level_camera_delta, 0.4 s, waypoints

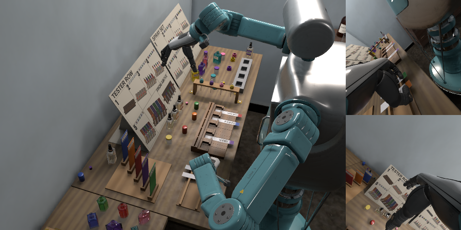R 19 651 979, 0 100 0, -93 0 36, 96, tips 15 -12 123, 21 106 124, 4 106 125. L 139 1003 744, 0 100 0, -33 0 -94, 12, tips 17 -28 106, 17 -66 108, 7 -43 74. Base. Camera 1030, 0 67 74, 100 0 0

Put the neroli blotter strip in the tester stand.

R500500500 L500519500500498501499t500501500i500500500m500500500
